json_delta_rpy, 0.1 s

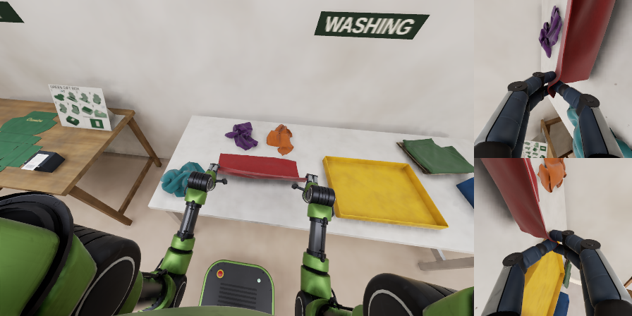R 571 -288 159, 90 -18 -40, 40 -8 91, 0, tips 0 -2 141, 12 3 145, -12 4 144. L 570 184 160, 91 -4 -41, -40 2 -91, 0, tips 0 4 145, 12 -4 147, -12 -3 147. Base. Head 8 52. Camera 107 10 862, 61 9 -79, 14 -99 0

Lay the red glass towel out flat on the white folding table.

{"right": {"position": {"x": -9.6, "y": -0.8, "z": -7.5}, "rotation": {"roll": 0.5, "pitch": 0.5, "yaw": -0.5}}, "left": {"position": {"x": -8.1, "y": 0.1, "z": -7.9}, "rotation": {"roll": 0.1, "pitch": 0.9, "yaw": -0.5}}}
